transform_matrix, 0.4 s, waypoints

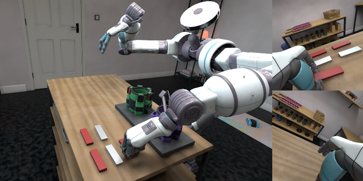R 732 19 259, 0 0 -100, 100 0 0, 119, tips 21 -13 152, 30 130 154, 6 130 155. L 787 601 20, 6 -29 -96, -98 -20 0, 8, tips 22 -39 152, 24 -77 154, 9 -56 79. Camera 980 1054 463, -34 -86 -39, -94 33 10
right matrix: 0.000 1.000 0.000 0.732 1.000 0.000 0.000 0.019 0.000 0.000 -1.000 0.259; gripper: 0.119; thumb: 0.021 -0.013 0.152; index: 0.030 0.130 0.154; middle: 0.006 0.130 0.155
left matrix: 0.193 -0.980 0.056 0.787 -0.936 -0.201 -0.287 0.601 0.293 0.003 -0.956 0.020; gripper: 0.008; thumb: 0.022 -0.039 0.152; index: 0.024 -0.077 0.154; middle: 0.009 -0.056 0.079

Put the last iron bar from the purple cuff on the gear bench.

left matrix: 0.193 -0.980 0.056 0.786 -0.938 -0.201 -0.283 0.602 0.289 0.002 -0.957 0.019; gripper: 0.007; thumb: 0.022 -0.038 0.153; index: 0.024 -0.078 0.154
